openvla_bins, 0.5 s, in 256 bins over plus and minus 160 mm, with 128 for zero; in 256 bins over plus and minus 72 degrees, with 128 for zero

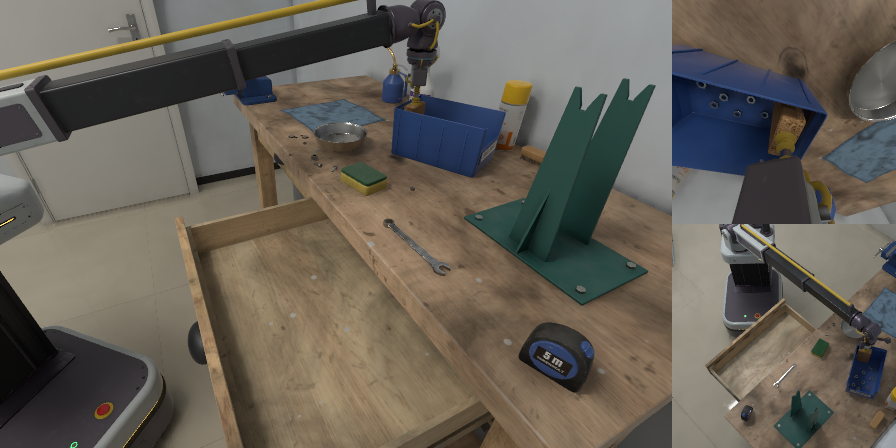R 201 -305 929, 0 81 59, -99 -7 11, 0. Camera 1302, 1 -81 -58

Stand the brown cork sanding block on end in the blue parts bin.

128 138 136 128 128 128 0
